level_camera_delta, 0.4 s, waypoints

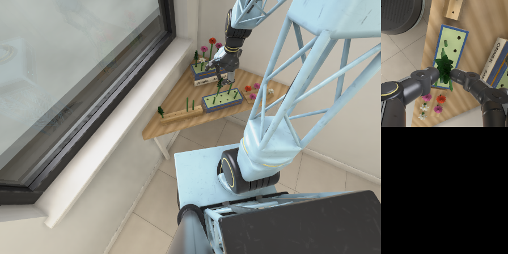R 160 596 553, -2 100 3, -48 -4 88, 15, tips 0 -20 175, 30 98 175, 0 18 177, -30 101 174. Camera 1666, 0 90 43, 100 0 0

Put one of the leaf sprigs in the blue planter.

R586503547500511499486t500519492i500493503m500471486r500495502
